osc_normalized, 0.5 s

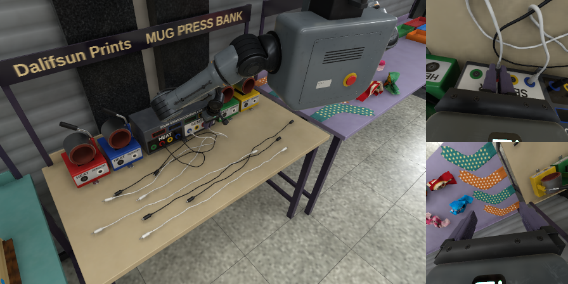R 541 -374 1342, 0 0 -100, 0 100 0, 94. L 389 280 853, 33 13 -93, -35 94 0, 11. Base. Camera -694 587 1730, 71 -22 -66, -30 -95 0

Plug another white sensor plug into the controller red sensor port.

[0.000, 0.000, 0.000, 0.000, 0.000, 0.000, -1.00, 0.055, 0.020, 0.004, 0.000, 0.000, 0.000, 1.00, 0.000, 0.000, 0.000]
